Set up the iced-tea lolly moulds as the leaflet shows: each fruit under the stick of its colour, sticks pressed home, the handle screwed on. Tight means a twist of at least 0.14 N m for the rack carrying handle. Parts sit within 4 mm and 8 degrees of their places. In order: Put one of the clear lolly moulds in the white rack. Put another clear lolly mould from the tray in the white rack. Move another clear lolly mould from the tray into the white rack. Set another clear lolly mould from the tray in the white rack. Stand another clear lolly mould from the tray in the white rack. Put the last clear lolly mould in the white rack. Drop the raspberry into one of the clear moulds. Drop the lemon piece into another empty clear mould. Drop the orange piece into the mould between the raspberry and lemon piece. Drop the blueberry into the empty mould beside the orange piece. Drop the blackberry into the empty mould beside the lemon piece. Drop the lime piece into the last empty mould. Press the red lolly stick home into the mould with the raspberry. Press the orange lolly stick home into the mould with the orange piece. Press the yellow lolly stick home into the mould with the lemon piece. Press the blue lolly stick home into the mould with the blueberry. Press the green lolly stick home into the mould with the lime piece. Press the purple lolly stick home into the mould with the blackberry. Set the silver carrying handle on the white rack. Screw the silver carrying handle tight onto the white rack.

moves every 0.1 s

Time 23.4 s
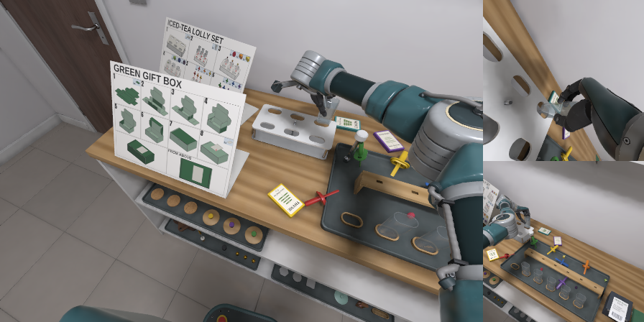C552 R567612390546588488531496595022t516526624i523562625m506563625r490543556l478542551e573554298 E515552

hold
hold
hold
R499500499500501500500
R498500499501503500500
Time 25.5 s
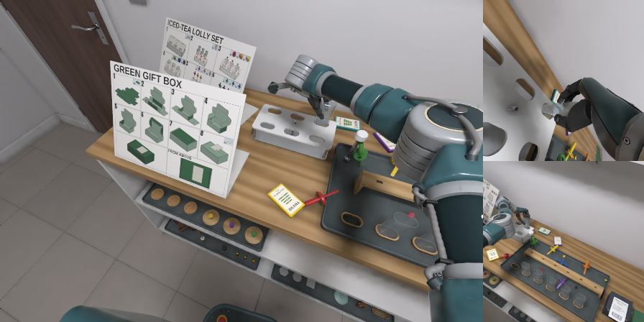C552 R566615391546588486539495592022t515525624i524562625m507563625r490543556l478542551e569556300 E515552

R499507498
R499508498
R499508498
R499508499
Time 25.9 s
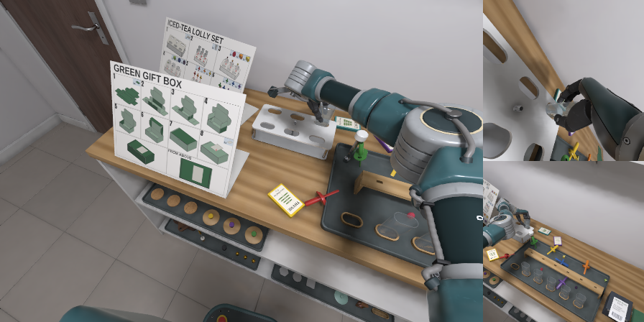C552 R566619390546588486539495592022t515525624i524562625m507563625r490543556l478542551e568558300 E515552

R499507499
R498505500t499511497
R498504499
hold
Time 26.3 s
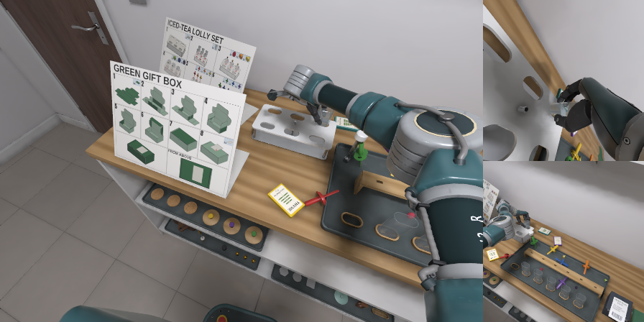C552 R566621391546588486539495592022t515525624i524562625m507563625r490543556l478542551e568559300 E515552

hold
R499499499
hold
Rt500509499m500497499
Rt500503500i500499500m500499500
Rt500499500i500501500m500501500
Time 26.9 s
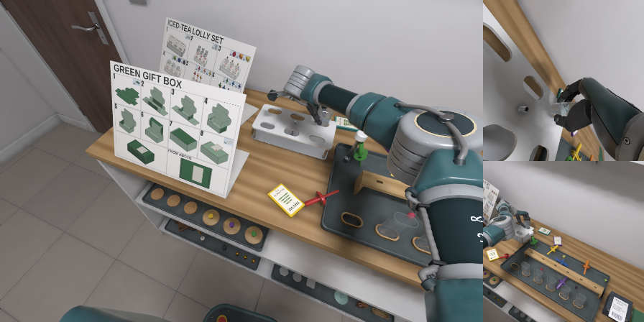C552 R566621391546588486539495592023t515525625i524562625m507563625r490543556l478542551e568559300 E515552

Ri500502500m500501500
Rt500498500i500502500m500502500
Rt500498500i500503500m500503500
Rt500495500i500507500m500507500r500499502l500499501
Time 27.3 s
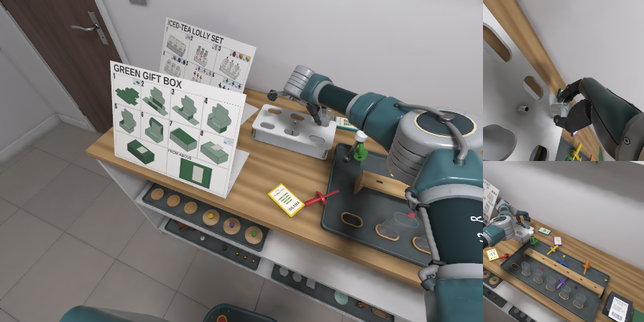C552 R566621391546588486539495592028t515522625i524565625m507566625r490543556l478542551e568559300 E515552

Rt500490500i500513500m500512500r500499504l501498503
Rt500489500i500515500m500514500l500498505
Rt500493500r500499506l500499503
Rl500500502
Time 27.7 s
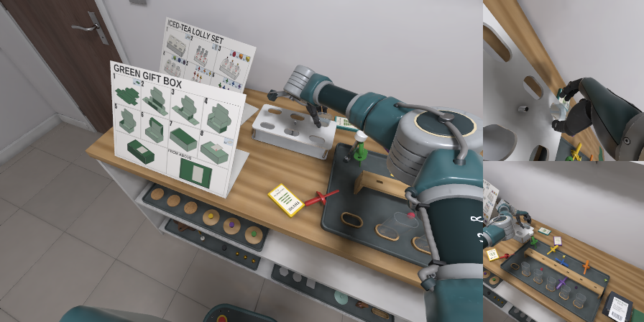C552 R566621391546588486539495592053t515512625i524580625m507580625r490542561l478539555e568559300 E515552

Rr500499504l500500502
Rr500499503
Rm499500500l500500502
hold
Rl501500502
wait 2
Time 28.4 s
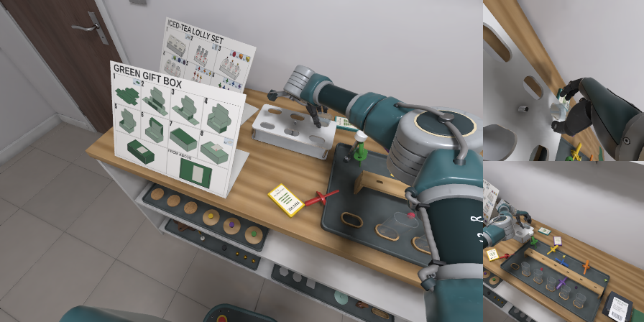C552 R566621391546588486539495592055t515511625i524581625m506582625r490540566l479539559e568559300 E515552

R499489499
R499476498
R499464497
R499460494500500501500
